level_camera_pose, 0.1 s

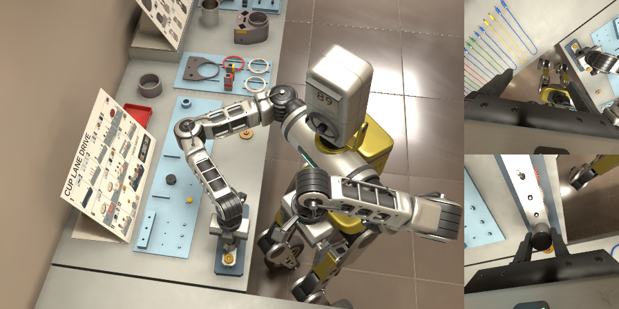R -19 1385 680, 0 100 0, 98 0 -18, 35. L 142 1008 502, 0 100 0, -52 0 85, 110. Base. Camera 1482, -1 81 59, 100 1 0
R495846420500600500598500482035 L535752375500600500448500585110 B500500500

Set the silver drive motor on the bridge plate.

R496848420500600500598500482025
